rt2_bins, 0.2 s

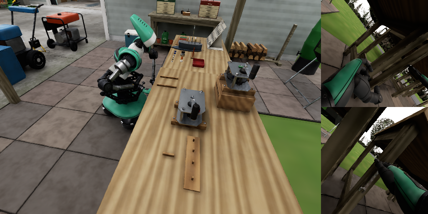R 399 -223 521, 58 -15 -80, 78 -18 59, 28, tips 55 104 74, 26 140 101, 4 153 101, -17 145 97, -40 123 85. L 379 65 440, 0 -100 0, -100 0 0, 28, tips 16 -17 107, 16 -77 108, 6 -44 74, -10 -40 66, -22 -39 59. Base. Camera 644 -1504 1447, -11 78 -62, 98 18 5

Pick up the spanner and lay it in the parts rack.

0 128 128 128 128 128 128 179 128 128 128 128 128 128 129 127 130 128 128 128 128 128 128 128 128 128 128 128 128 180 128 128 128 128 128 128 128 128 128 128 128 128 128 128 128 128 128 128
